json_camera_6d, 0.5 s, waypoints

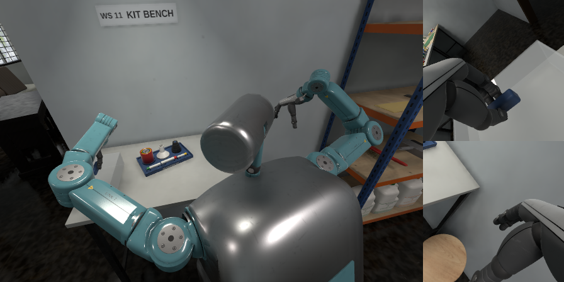R 331 -92 855, 4 84 53, -48 -45 75, 96, tips 15 -12 123, 21 106 124, 4 106 125. L -496 112 805, 4 85 53, 97 -16 19, 10, tips 14 -33 125, 24 -58 126, 6 -59 125. Base. Camera 616, -4 -84 -53
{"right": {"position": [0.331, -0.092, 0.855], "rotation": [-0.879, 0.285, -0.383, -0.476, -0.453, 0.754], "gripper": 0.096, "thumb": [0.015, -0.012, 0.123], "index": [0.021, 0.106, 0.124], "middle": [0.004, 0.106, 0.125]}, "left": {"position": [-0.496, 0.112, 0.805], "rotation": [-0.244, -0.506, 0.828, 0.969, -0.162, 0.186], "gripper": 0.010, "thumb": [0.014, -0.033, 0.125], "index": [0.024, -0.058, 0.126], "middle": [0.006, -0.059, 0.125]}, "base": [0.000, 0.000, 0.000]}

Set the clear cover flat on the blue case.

{"right": {"position": [0.331, -0.092, 0.855], "rotation": [-0.879, 0.285, -0.383, -0.476, -0.453, 0.754], "gripper": 0.096, "thumb": [0.015, -0.012, 0.123], "index": [0.021, 0.106, 0.124], "middle": [0.004, 0.106, 0.125]}, "left": {"position": [-0.479, 0.042, 0.777], "rotation": [-0.162, -0.517, 0.841, 0.986, -0.120, 0.117], "gripper": 0.000, "thumb": [0.018, -0.061, 0.114], "index": [0.021, -0.043, 0.120], "middle": [0.005, -0.047, 0.120]}, "base": [0.000, 0.000, 0.000]}
